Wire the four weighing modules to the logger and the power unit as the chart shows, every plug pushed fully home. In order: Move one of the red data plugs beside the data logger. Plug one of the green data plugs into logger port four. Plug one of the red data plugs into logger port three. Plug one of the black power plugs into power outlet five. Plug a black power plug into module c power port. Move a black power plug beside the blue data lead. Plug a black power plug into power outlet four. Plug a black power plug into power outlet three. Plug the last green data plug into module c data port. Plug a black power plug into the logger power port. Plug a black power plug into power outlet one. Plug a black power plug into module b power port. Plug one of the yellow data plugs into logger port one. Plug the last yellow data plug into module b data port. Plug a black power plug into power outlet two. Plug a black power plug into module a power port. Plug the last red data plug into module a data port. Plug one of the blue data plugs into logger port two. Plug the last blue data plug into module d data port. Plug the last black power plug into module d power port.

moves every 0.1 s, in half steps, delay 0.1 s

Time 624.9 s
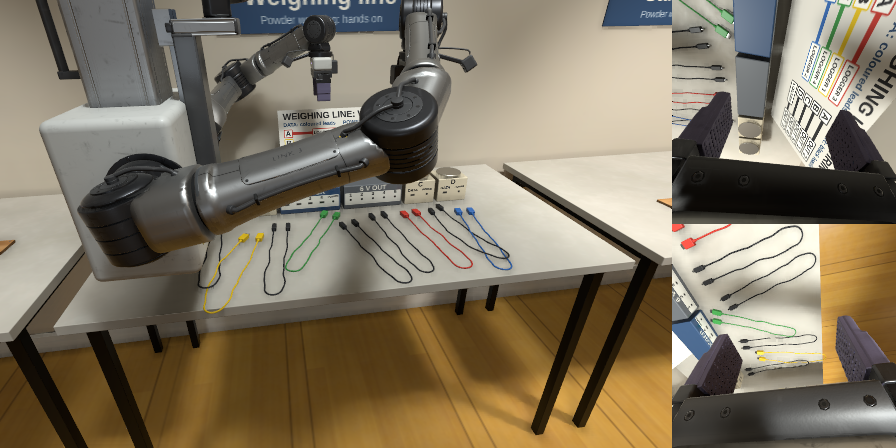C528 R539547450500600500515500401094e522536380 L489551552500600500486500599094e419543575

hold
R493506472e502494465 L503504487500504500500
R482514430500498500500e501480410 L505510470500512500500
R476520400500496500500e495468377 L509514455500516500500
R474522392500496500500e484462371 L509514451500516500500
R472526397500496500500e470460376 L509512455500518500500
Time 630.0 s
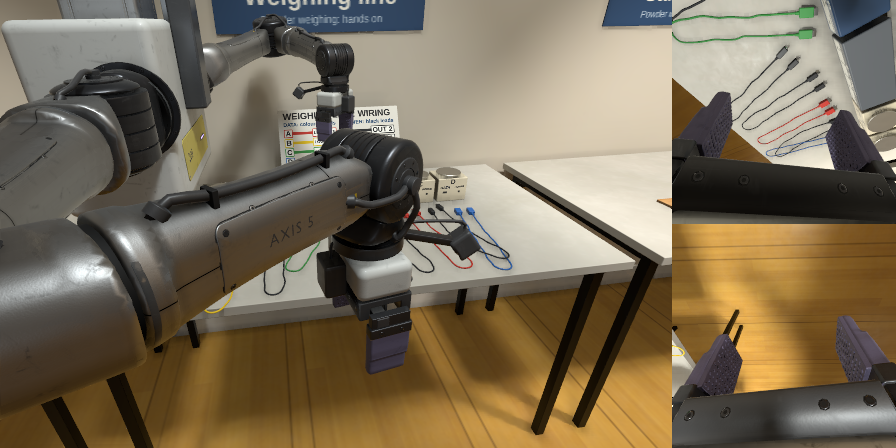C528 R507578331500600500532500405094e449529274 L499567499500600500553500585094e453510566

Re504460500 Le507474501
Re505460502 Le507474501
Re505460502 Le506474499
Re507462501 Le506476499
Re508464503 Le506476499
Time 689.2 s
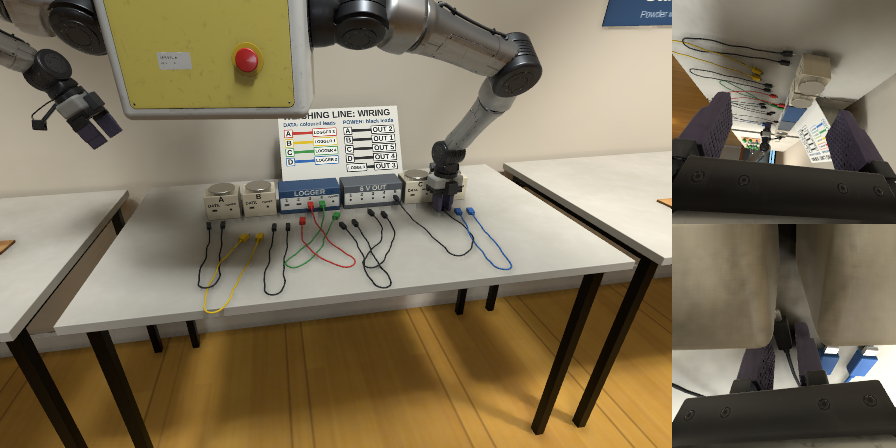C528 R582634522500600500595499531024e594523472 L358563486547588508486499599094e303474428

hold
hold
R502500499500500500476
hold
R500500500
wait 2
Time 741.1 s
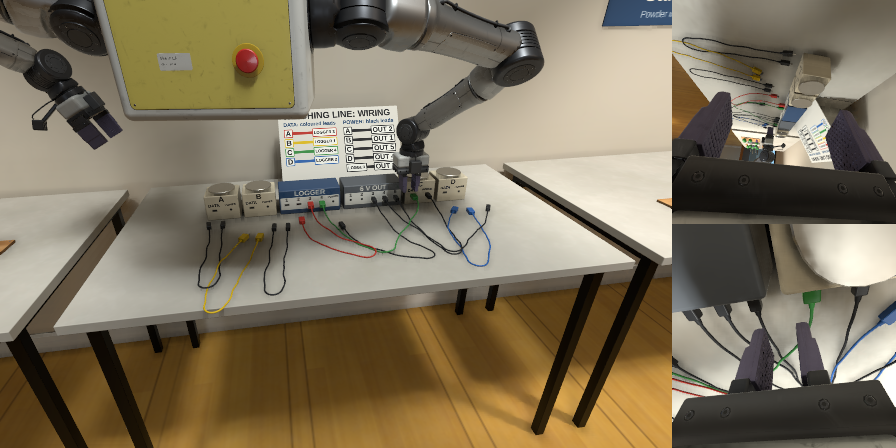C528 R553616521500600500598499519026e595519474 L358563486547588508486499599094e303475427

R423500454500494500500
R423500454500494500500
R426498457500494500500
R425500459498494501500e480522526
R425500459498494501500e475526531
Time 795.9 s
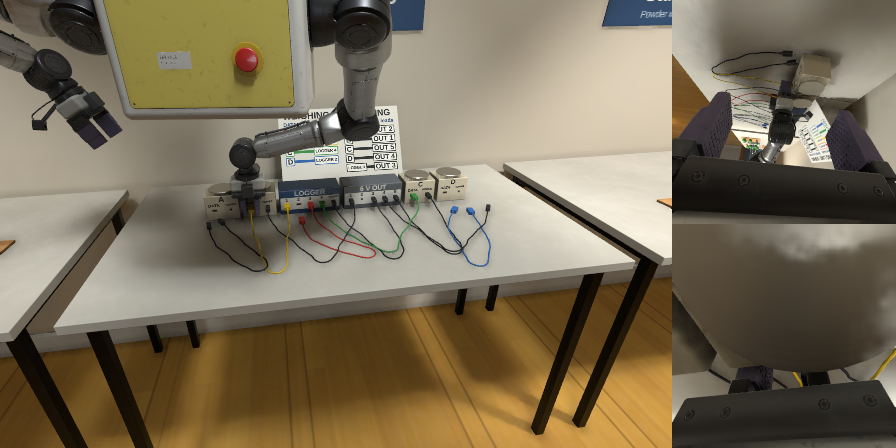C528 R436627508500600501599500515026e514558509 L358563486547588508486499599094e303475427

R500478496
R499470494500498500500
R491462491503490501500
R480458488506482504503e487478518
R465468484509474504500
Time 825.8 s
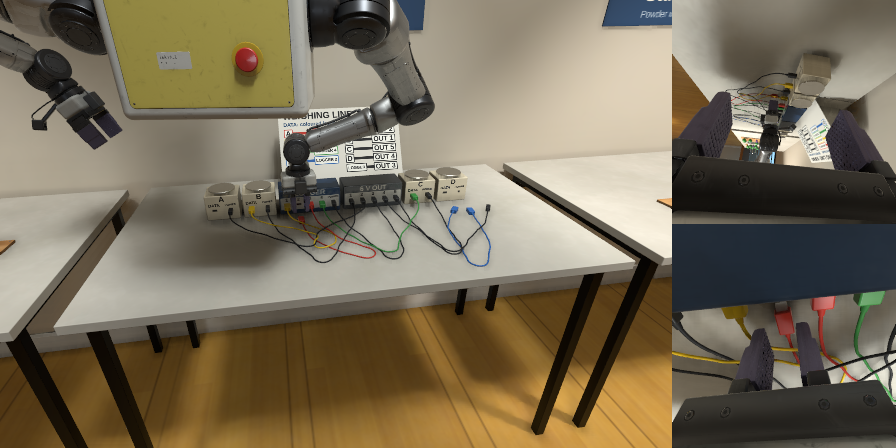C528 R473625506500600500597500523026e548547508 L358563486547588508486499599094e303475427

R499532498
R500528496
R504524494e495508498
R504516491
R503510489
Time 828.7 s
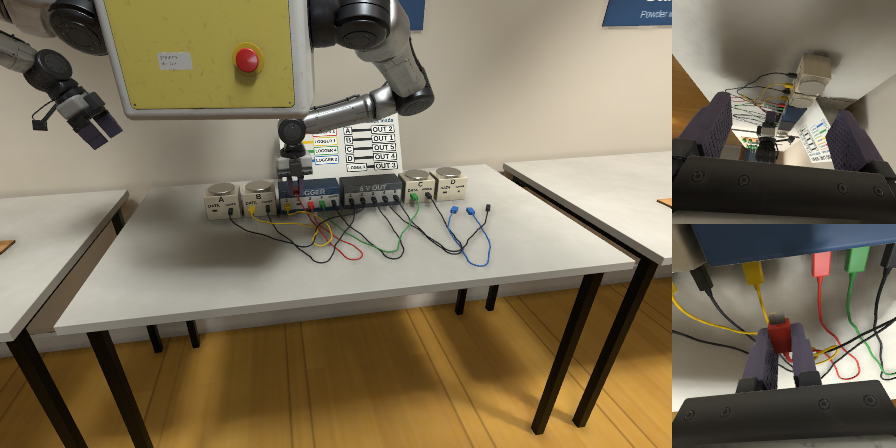C528 R470609504501600500597499522017e548542511 L358563486547588508486499599094e303475427

R428486478500502500500e432520517
R427500476e427524510
R429506476498502501500e429524507
R429508476e428526503
R429508476500502500500e426526500
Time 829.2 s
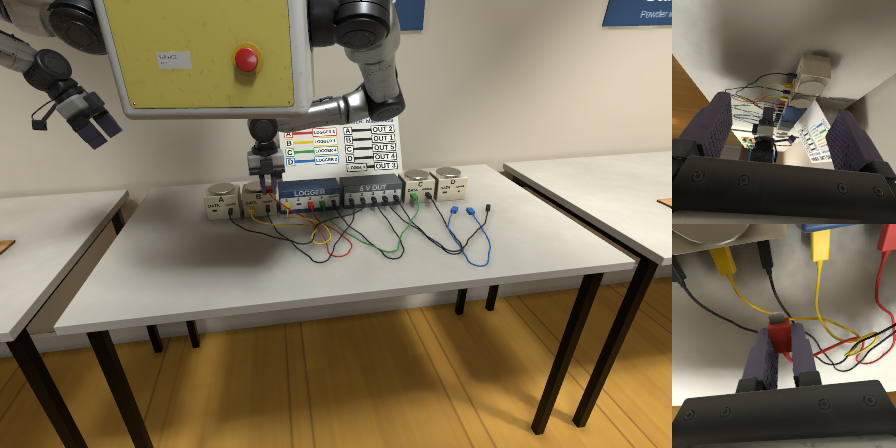C528 R451607498500600500598500521017e531546515 L358563486547588508486499599094e303475427

R426510475e424524496
R426510473501502502500e426522491
R428512474501504502500e427522488
R428516474e427522485
R429518476e428520483
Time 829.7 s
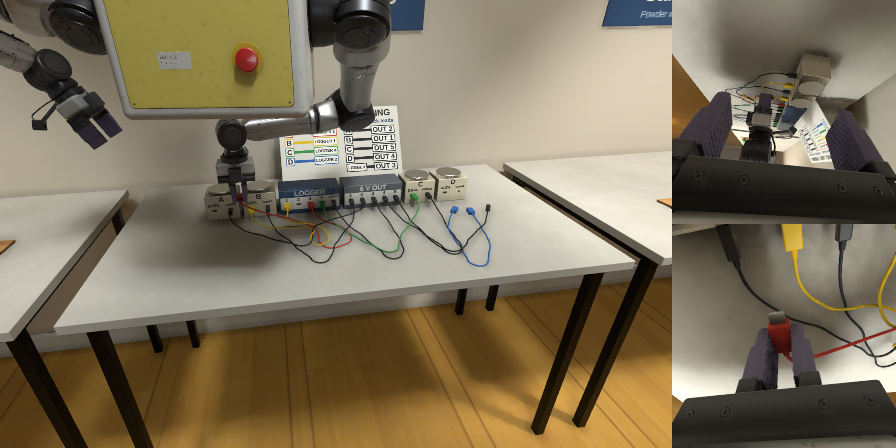C528 R432610491500600500598500518017e511552514 L358563486547588508486499599094e303475427

R431520475500502500500e431518479
R433524478
R437530483
R453538497499502503500
R470546511
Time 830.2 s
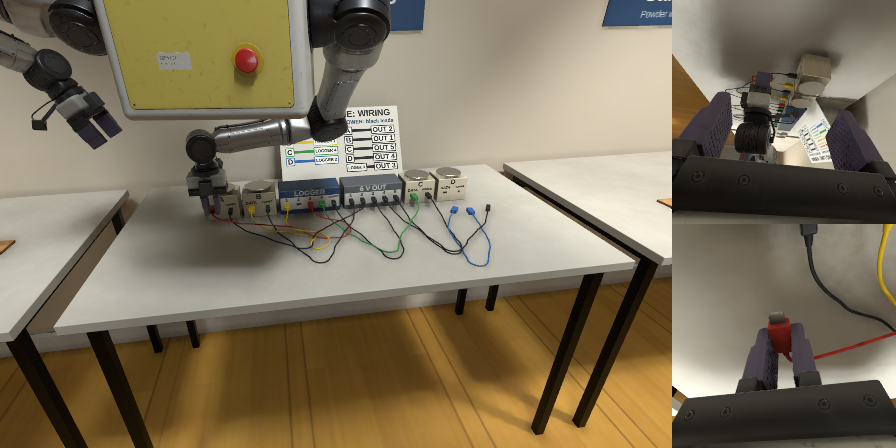C528 R415617485501600500598499517017e493557508 L358563486547588508486499599094e303475427

R486544525
R492536533500502500500
R494524537
R494516537
R495508534e495488507
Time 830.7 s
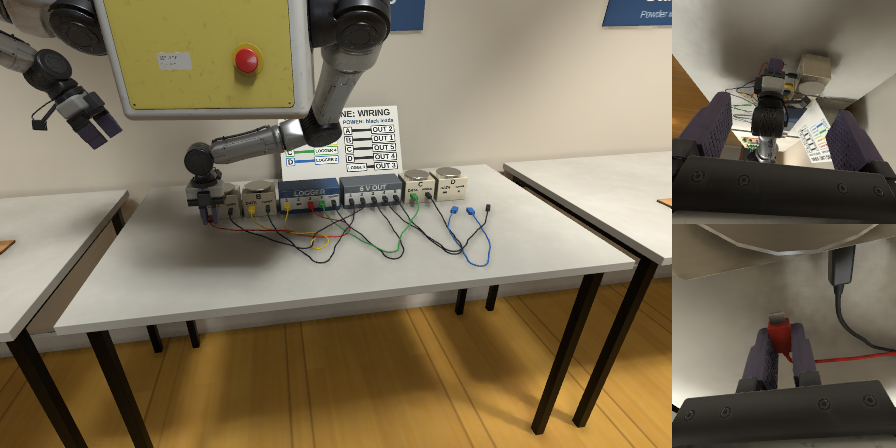C528 R411626493500600499599500516017e489560504 L358563486547588508486499599094e303475427

R496504531
R496502527
R497502520
R497500513
R499502507
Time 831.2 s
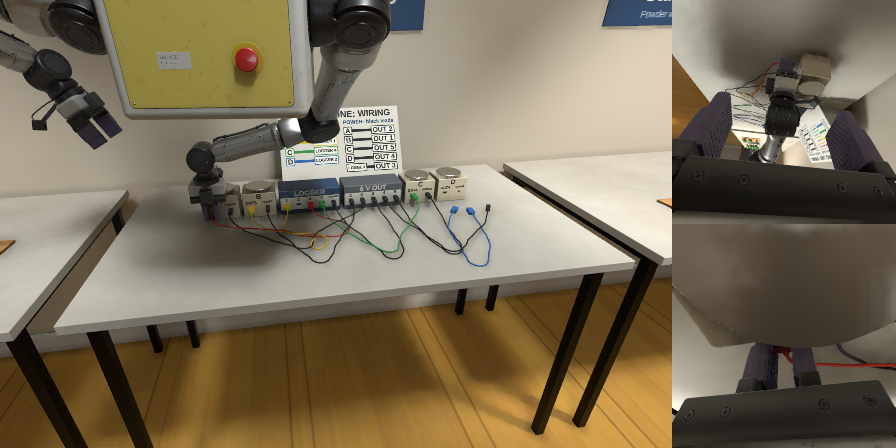C528 R410627500500600499599500516017e488558506 L358563486547588508486499599094e303475427

R500502504
hold
hold
R498498505
R497498511
R497498511
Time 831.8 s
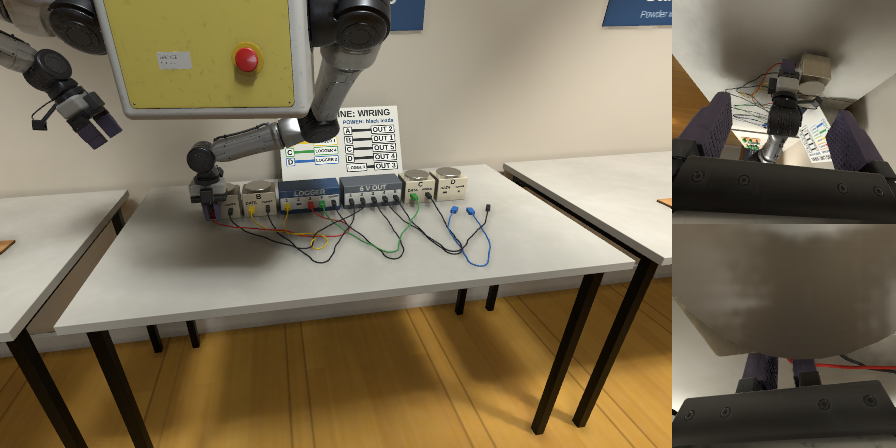C528 R410627501500600499599500516017e488558506 L358563486547588508486499599094e303475427

R497500508
R499500507
R500500509
R499500512
R499500512
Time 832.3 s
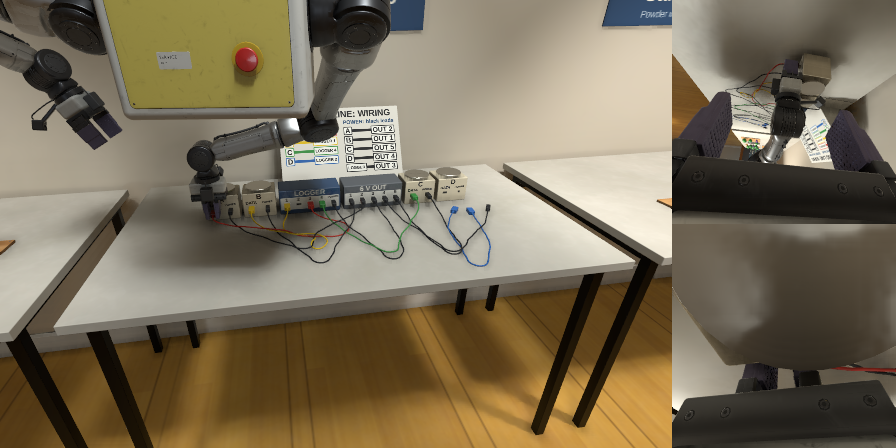C528 R409627503500600499599500516017e487557506 L358563486547588508486499599094e303475427

hold
hold
R497500513
R497500517503500501500
R498500519504500500500
R497500521
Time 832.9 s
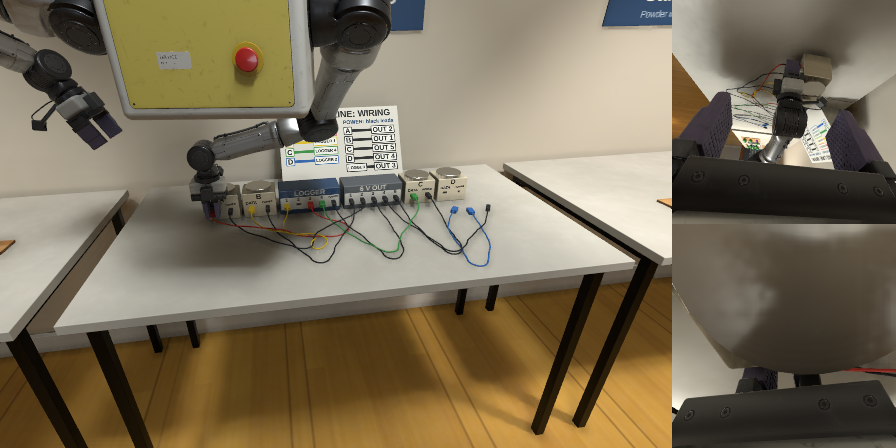C528 R409627503500600499599500516017e487557506 L358563486547588507486499599094e303475427

R497500521
R499500521
R498500523
R499498525
R498498528505500502500
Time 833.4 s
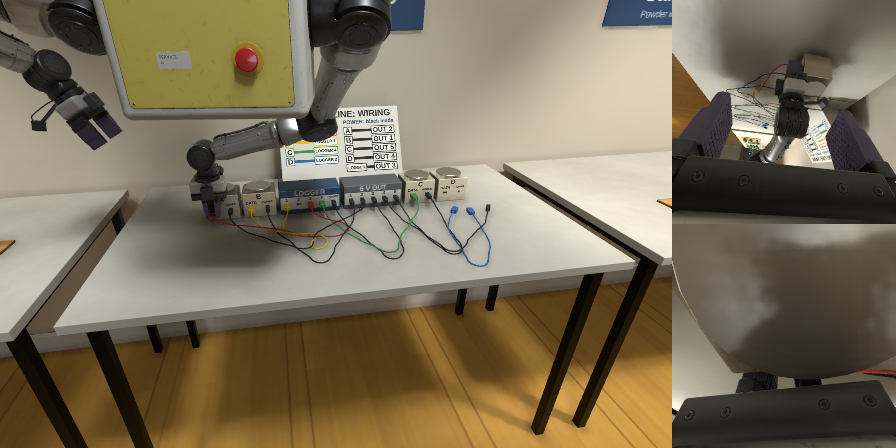C528 R409627504500600499599500516017e486556506 L358563486547588507486499599094e303475427

hold
hold
hold
R500498522504502500500
R500498518
R502498513
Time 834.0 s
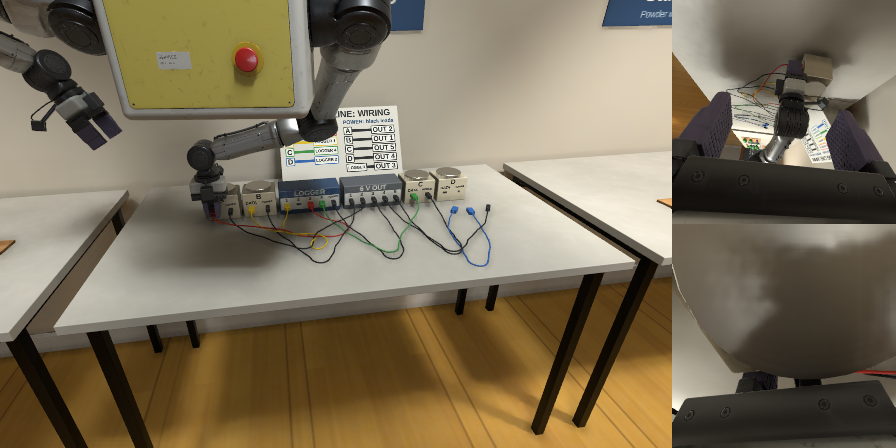C528 R409627504500600500599500516017e487557506 L358563486547588507486499599094e303475427

R502498508502500499500
R502498504
R502498499
hold
R502498499500500500500
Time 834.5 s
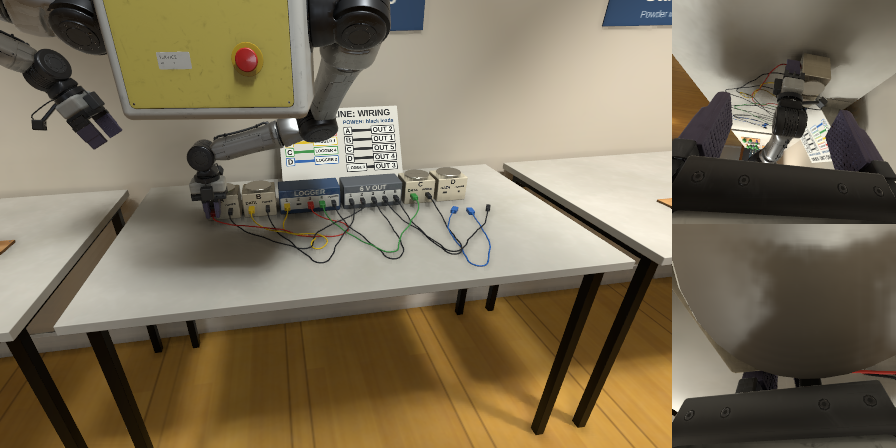C528 R409627504500600500599500516017e487557506 L358563487547588508486499599094e303475427

hold
hold
R502498499500500500515
R502498499500500500509
hold
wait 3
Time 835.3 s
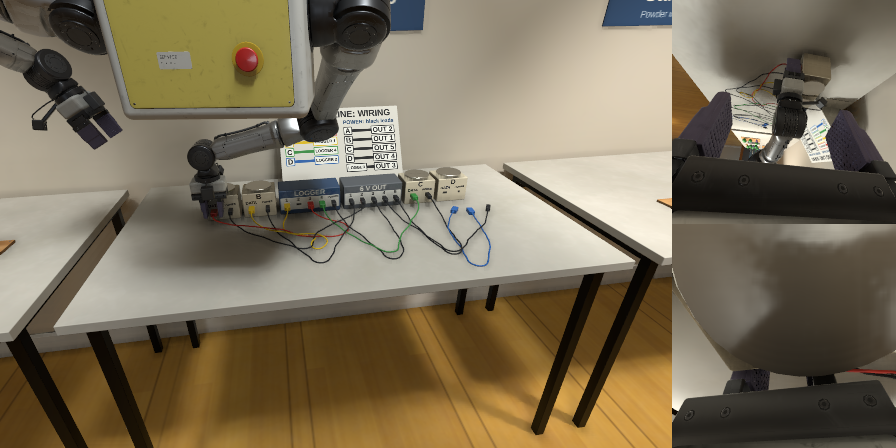C528 R409627504500600500599500516031e487557506 L358563486547588508486499599094e303475427

hold
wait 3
R501492497
R502480495
R502466495e505484515
R505456493500502500500e510480520
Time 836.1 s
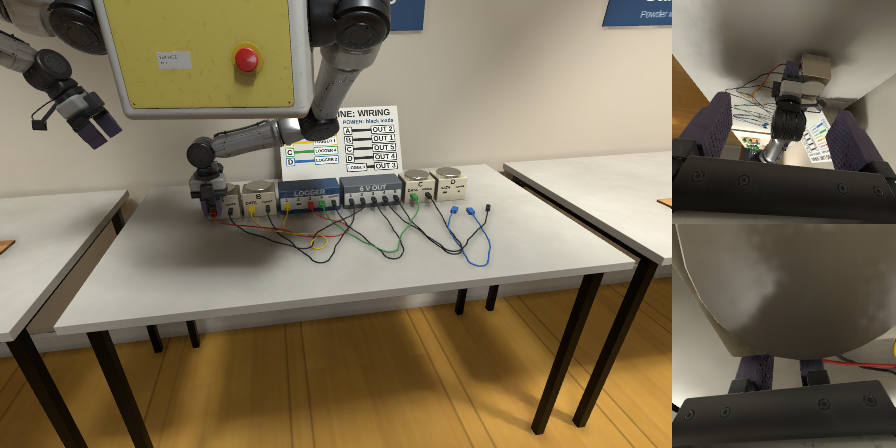C528 R410624503500600500599500516026e488557507 L358563486547588508486499599094e303475427

R529454490500506500500
R557460484500508500505
R579478482499508498500
R588494484499508498500
R591500489500510500500e589500506
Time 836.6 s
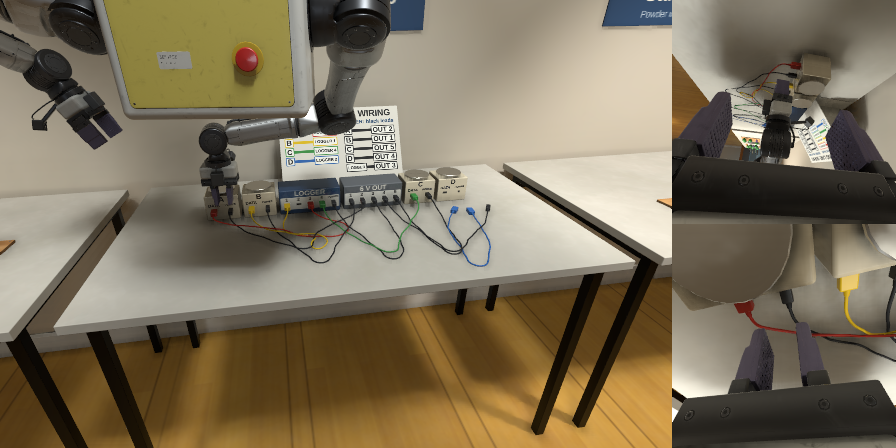C528 R422615500500600500599500511027e499554511 L358563486547588508486499599094e303475427

R592500496500510500497e590494506
R591498503499508498500e589492502
R590500506499508498500e589492498
R590500508500510500507e589488495
R590500510500510500500
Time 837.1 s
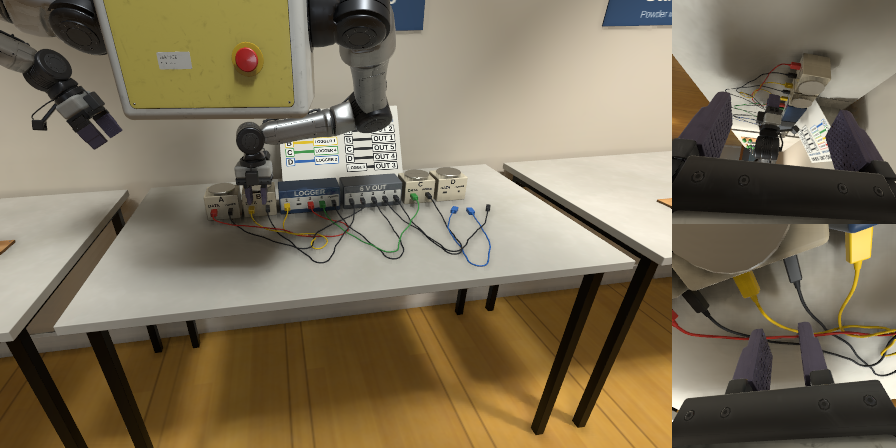C528 R446615500500600500600500502028e523553512 L358563486547588508486499599094e303475427

R590500510500508500500
R588502509499508498500
R588502509499510498500e584476480
R588502509500510500500e582472476
R589502511500508500500
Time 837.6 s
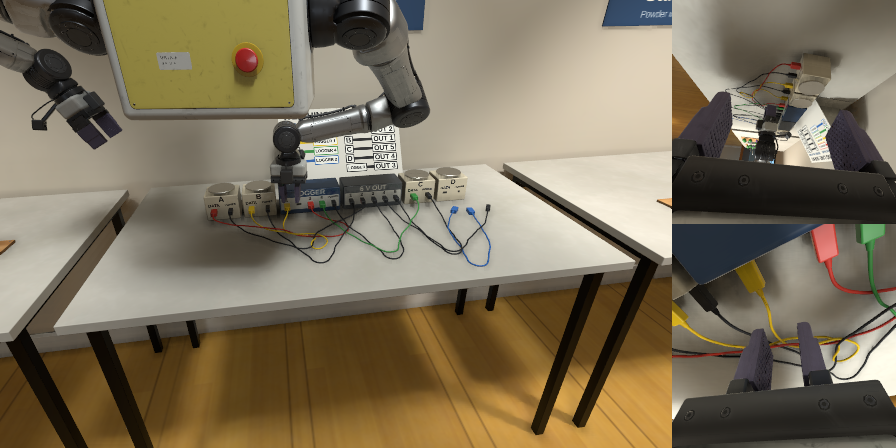C528 R470615502500600500600500494028e546548508 L358563486547588508486499599094e303475427

R588502509500508500500
R587502507500510500500
R587500507500510500500
R590500508500508500500e570462462
R592500509500508500500e567458459
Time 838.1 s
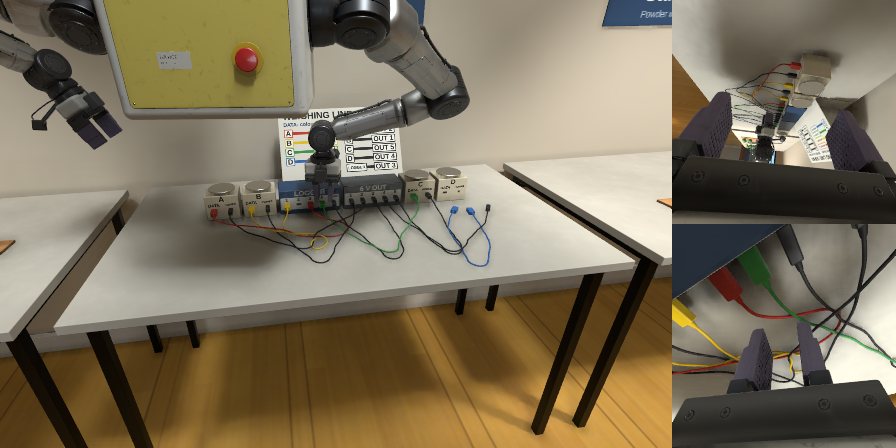C528 R493615505500600500599500486028e567541498 L358563486547588508486499599094e303475427

R593500511499510498500e564460454
R592500509499510498500e560462449
R590500510500508500500e555462449
R592498509500508500500e552460449
R592498509500510500500e544462450
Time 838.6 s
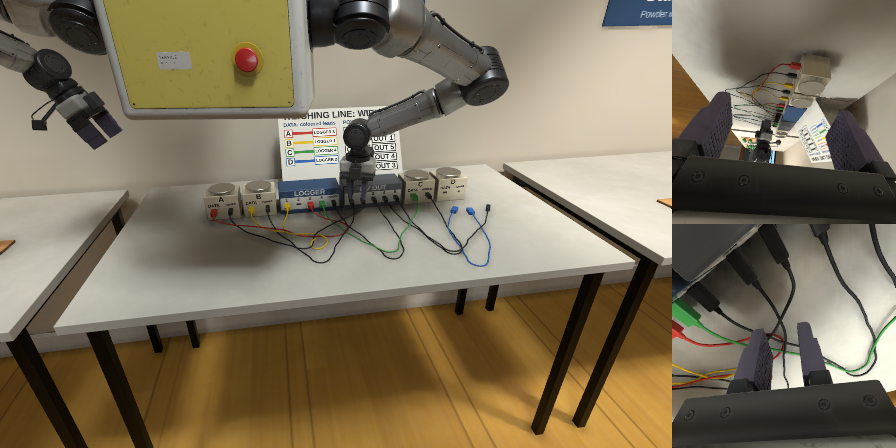C528 R517615507500600500597500478028e584530486 L358563486547588508486499599094e303475427

R592500509500510500500e540462450
R591500512500510500500
R591500512500508500500
R590500510502508499500
R589500506502510499500
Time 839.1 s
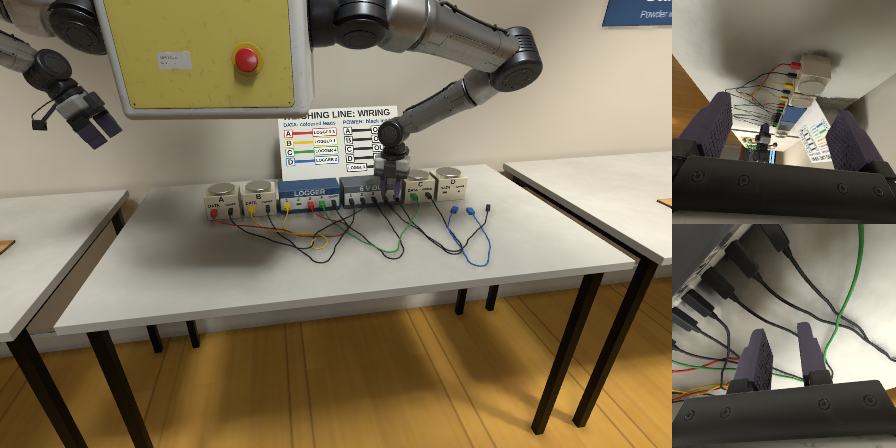C528 R542615510500600500595500470028e594521473 L358563487547588508486499599094e303475427

R589500506499510498500
R588500509499508498500
R587500512500508500500
R589500511500510500500
R591498512500510500500
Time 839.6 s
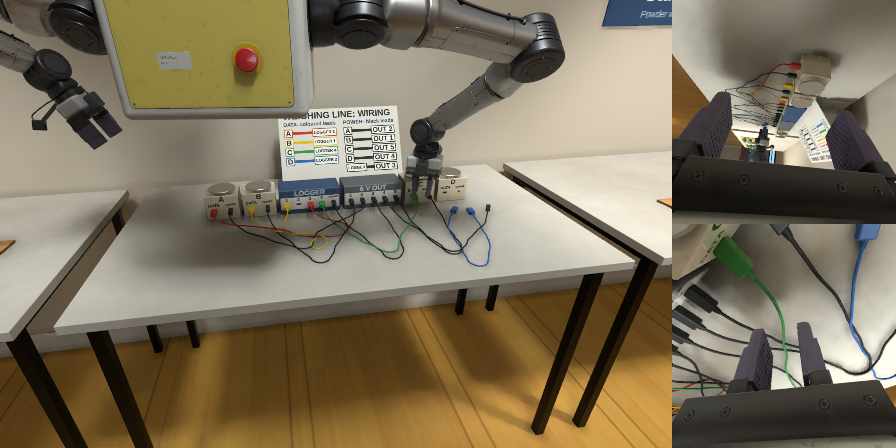C528 R565615513500600500592500462028e599515463 L358563486547588508486499599094e303475427

R592500514500508500500
R590504513502508499500e504488494
R579512509502508499500
R553528507
R526544502
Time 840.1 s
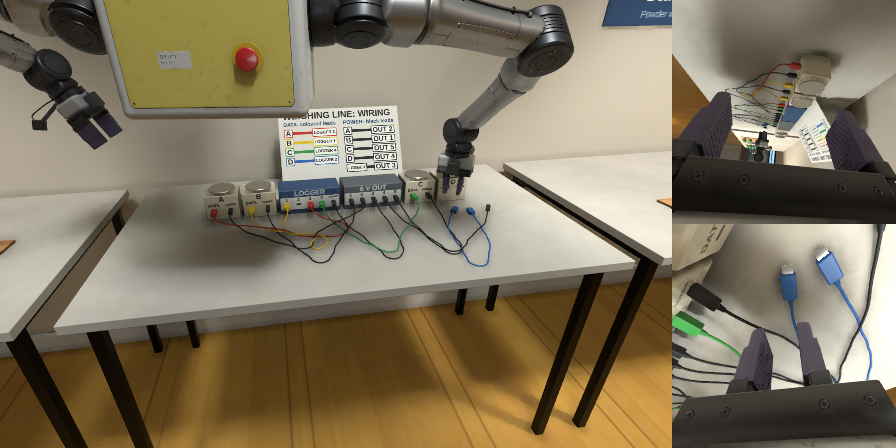C528 R588617516500600500589500455028e601512460 L358563486547588508486499599094e303475427

R507540501
R501528497
R501514497
hold
hold
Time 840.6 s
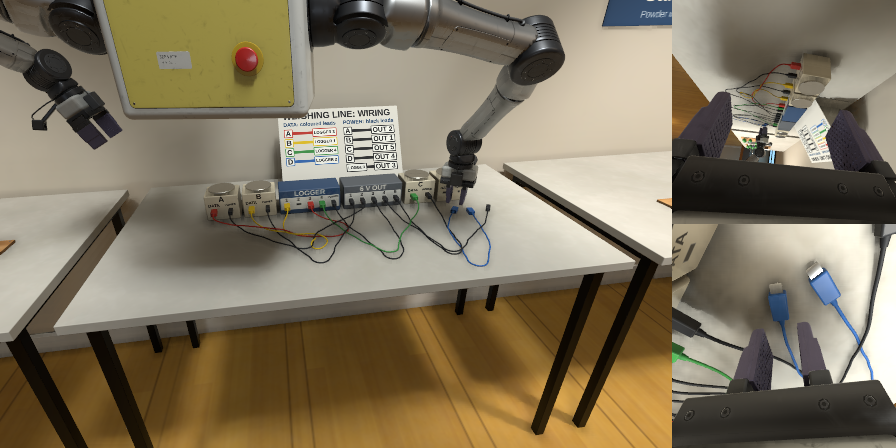C528 R590624515500600500589500455028e599516463 L358563486547588508486499599094e303475427

hold
R500506504
R499512507500502500500
R500520509500504500500
R500526509500506500500
R499528507
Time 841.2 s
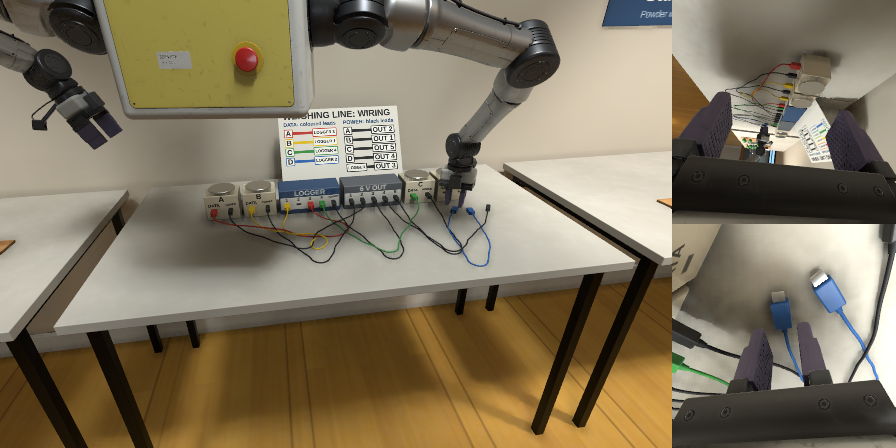C528 R590627517500600500588500453028e598518465 L358563486547588508486499599094e303475427

R498526505
R501520502
R501518502
R502512499
R501508497
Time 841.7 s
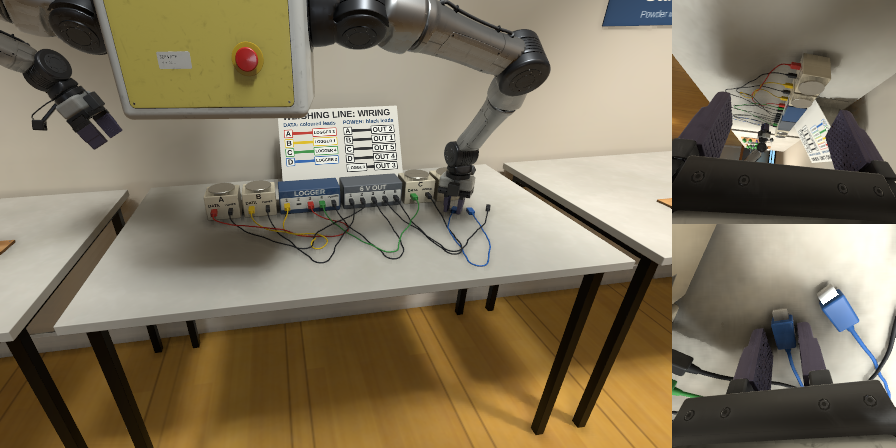C528 R590633518500600500588500452028e596522468 L358563486547588508486499599094e303475427

R501504497500502500500
R500502500
hold
hold
R500500500500500500472
hold
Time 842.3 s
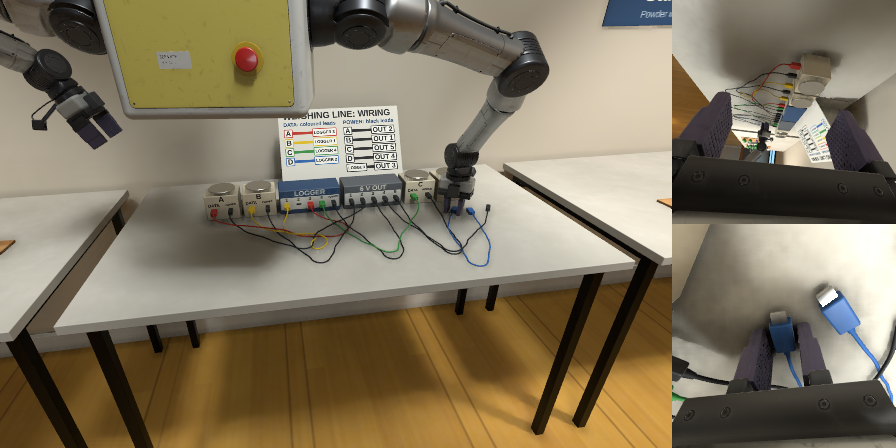C528 R590634518500600500587500451028e595523468 L358563486547588508486499599094e303475427

hold
hold
hold
hold
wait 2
R500492500
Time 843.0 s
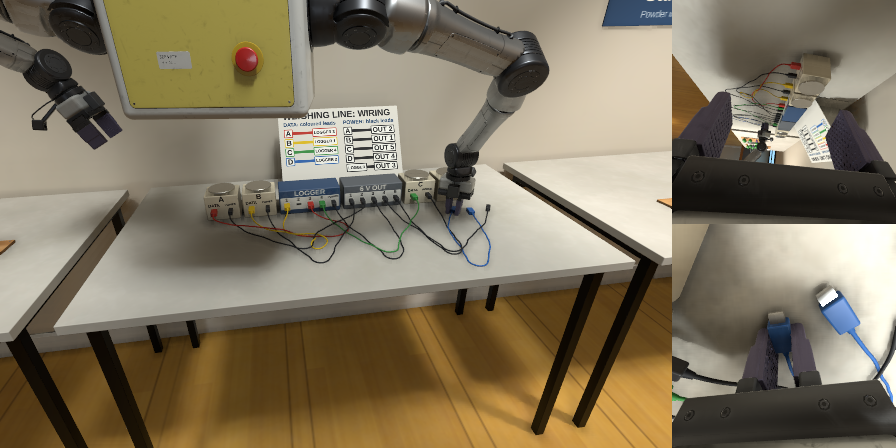C528 R590634518500600500587500451017e595523468 L358563486547588508486499599094e303475427

R499482498
R499468498500498500500
R498456496500496500500
R495444496500494500500
R492436493500492500500
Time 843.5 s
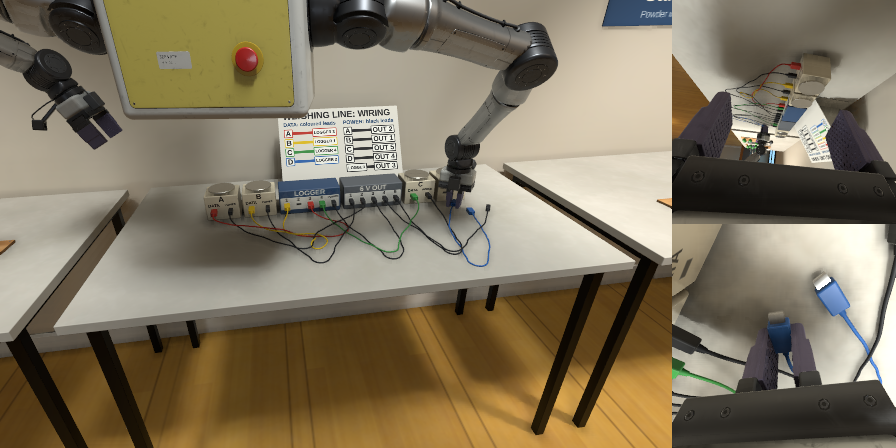C528 R589627517501600500588500453017e598519465 L358563486547588508486499599094e303475427

R476436488498492501500
R459444485498490501500
R444460483500490500500
R437476483500490500500
R432486481500490500500
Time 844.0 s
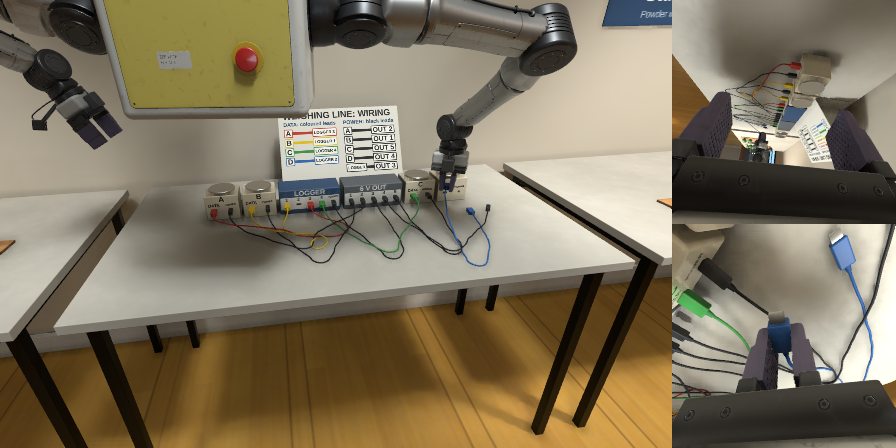C528 R580612514501600500592500461017e601511458 L358563486547588508486499599094e303475427

R429490480498490501500e498498510
R427492481498490501500
R430492482500490500500
R432492476500490500500
R432492476501492502500
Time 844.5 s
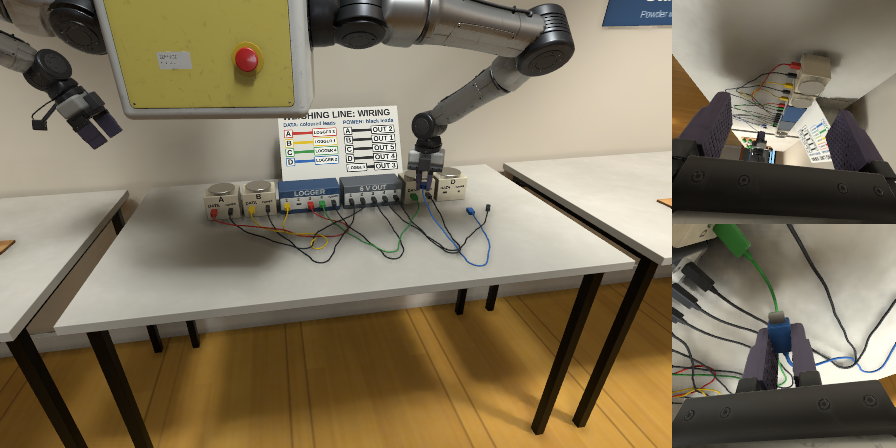C528 R561610508501600500595499469017e601511459 L358563487547588508486499599094e303475427

R431494479501492502500
R428496483498490501500
R428496483498490501500
R430498482500490500500
R431500484500490500500e482522540
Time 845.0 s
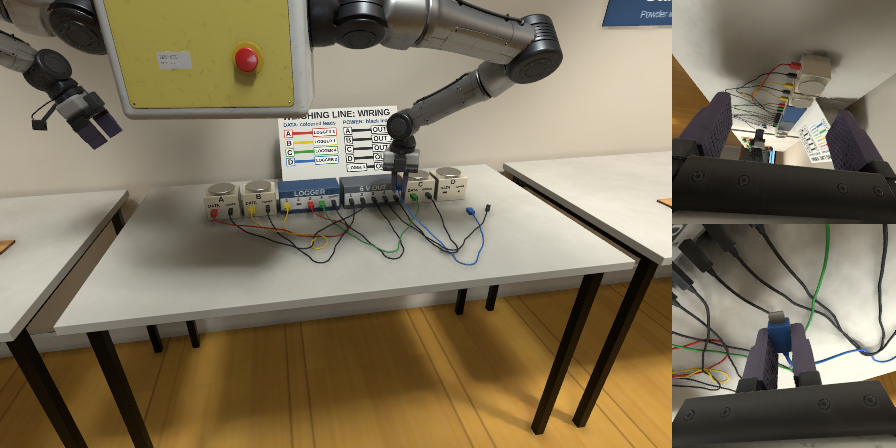C528 R543608503500600500597500478017e599515464 L358563487547588508486499599094e303475427

R429500489500490500500
R428500492500490500500
R431502488498490501500
R431506488500490500500
R430508491500490500500
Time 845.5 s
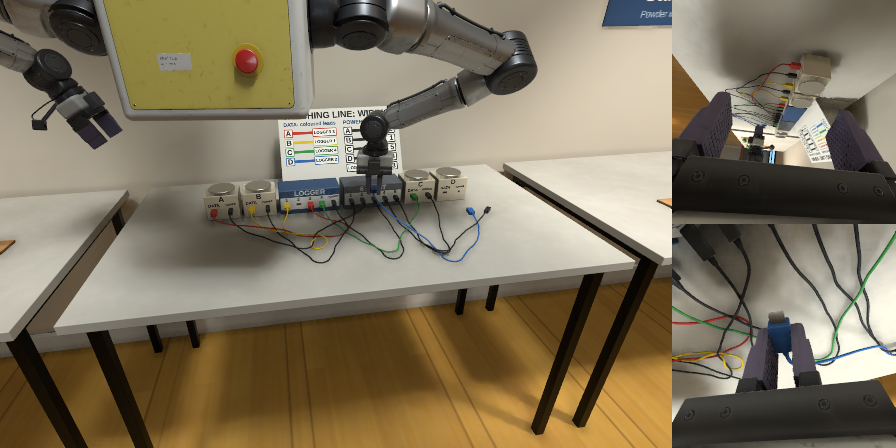C528 R524609500500600500599500487017e593523475 L358563486547588508486499599094e303475427

R428510492500490500500
R427508490500490500500e456536550
R427508490501492502500e451534550
R428508492501492502500
R427508490500490500500
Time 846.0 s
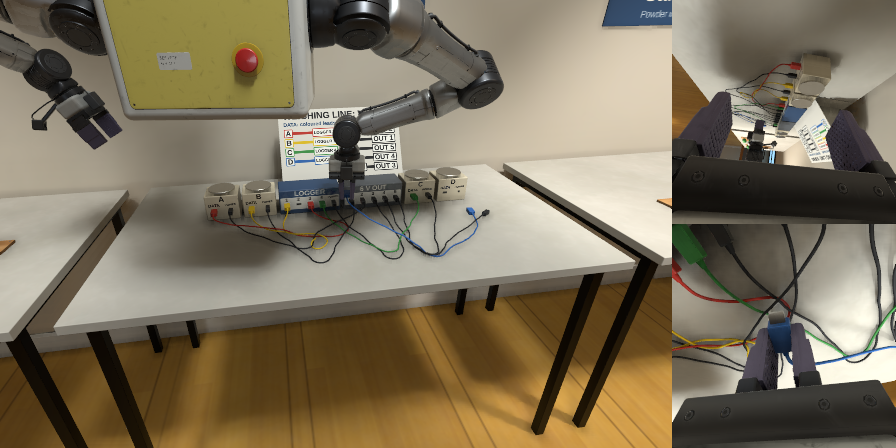C528 R505611497500600500600500495017e582533488 L358563486547588508486499599094e303475427

R426508491500490500500
R426510491498490501500
R428512492500490500500
R430516495500490500500e433532536
R430522500500490500500e431528533
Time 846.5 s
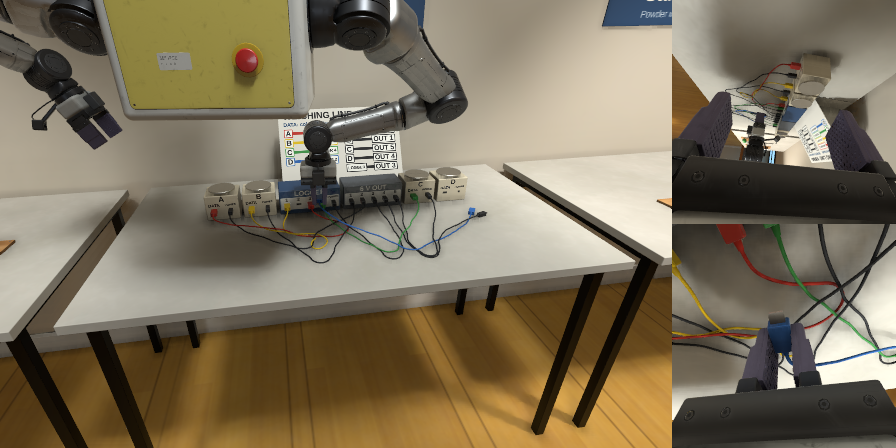C528 R486614495500600500600500504017e566543498 L358563486547588508486499599094e303475427

R443530511500490500500e440524524
R456538520500492500500e454522515
R473542527501492502500e465516511
R481538530501492502500
R490528534500494500500
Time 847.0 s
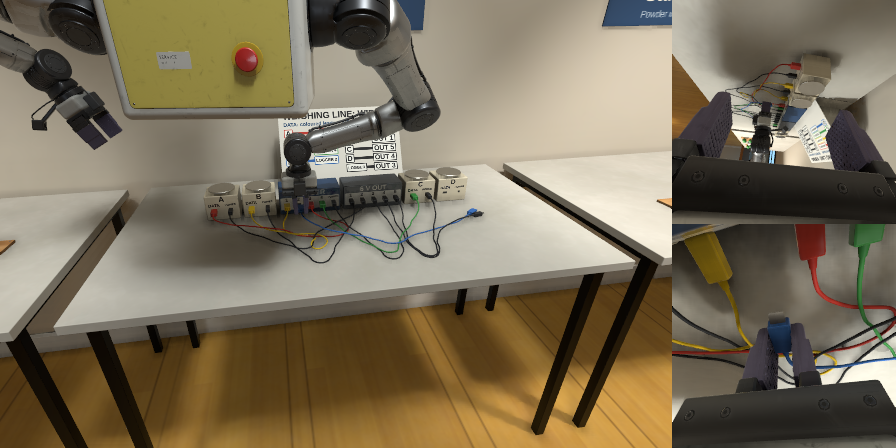C528 R474623499500600500599500513017e551550504 L358563486547588508486499599094e303475427

R495518534500496500500
R499510534
R499506530500498500500
R498504526
R495502521
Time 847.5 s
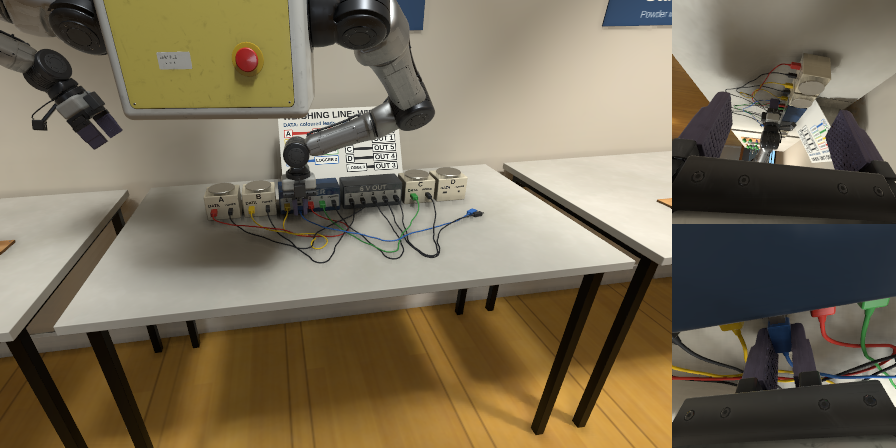C528 R473627507500600500599500516017e548550506 L358563486547588508486499599094e303475427

R496502513
R498502510
hold
hold
hold
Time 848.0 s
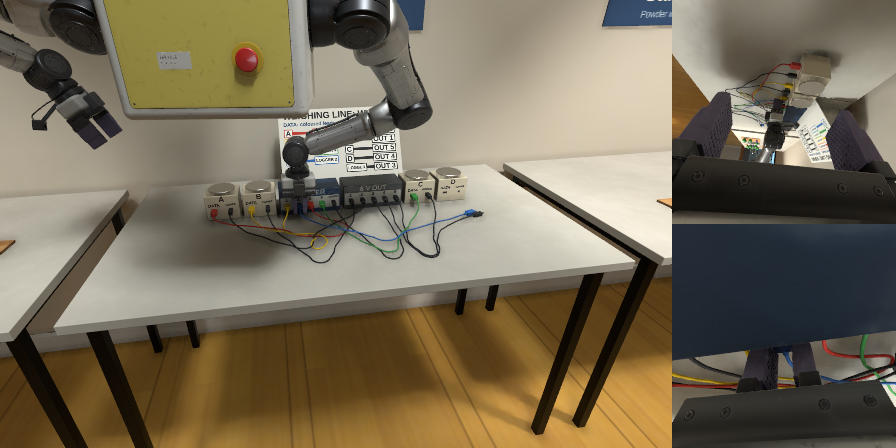C528 R472628510500600500599500516017e547549507 L358563486547588508486499599094e303475427

R499500503
R497500508
R497500508
R499500507
R501500506
R499500507
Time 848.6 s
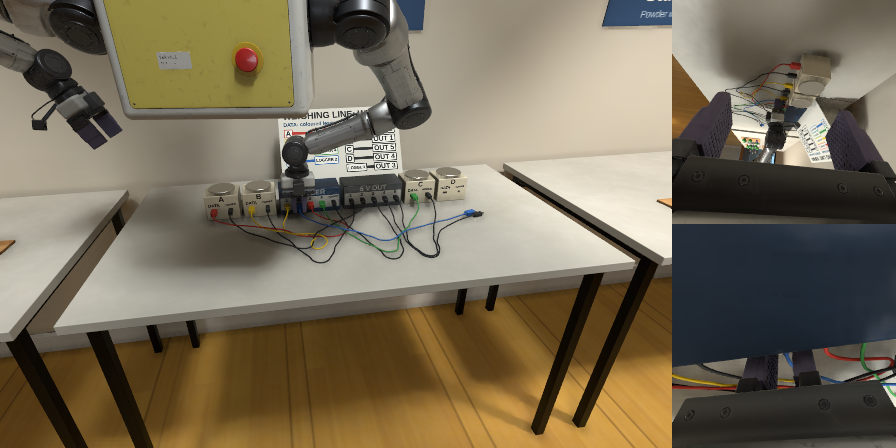C528 R472628512500600500599500516017e547549507 L358563486547588508486499599094e303475427

R498500510
R498500510
hold
hold
R499500512
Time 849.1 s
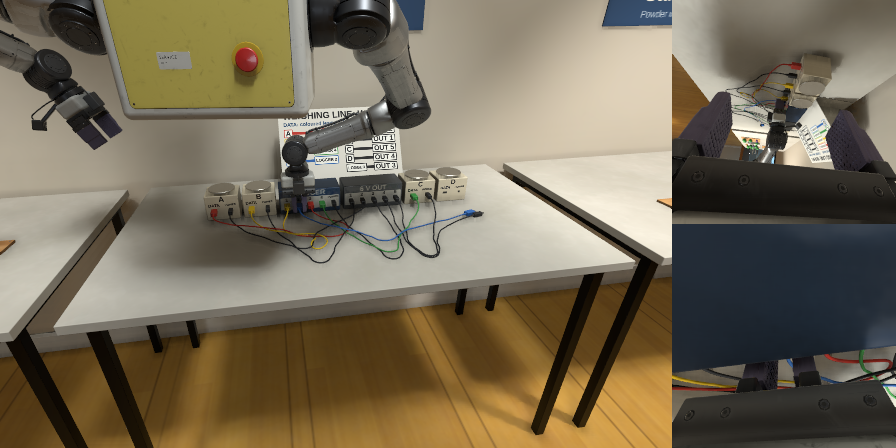C528 R472628513500600500599500516017e546549507 L358563486547588508486499599094e303475427

R498498514
R497498517503500501500
R497498520
R497500521
R497500524
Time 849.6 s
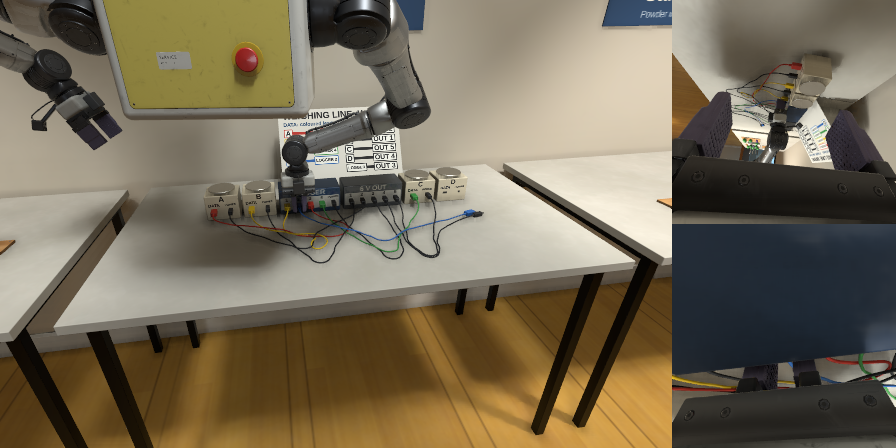C528 R472628513500600499599500516017e546549508 L358563486547588507486499599094e303475427

R497500521504500500500
R496500522
hold
hold
R497500520e498494505
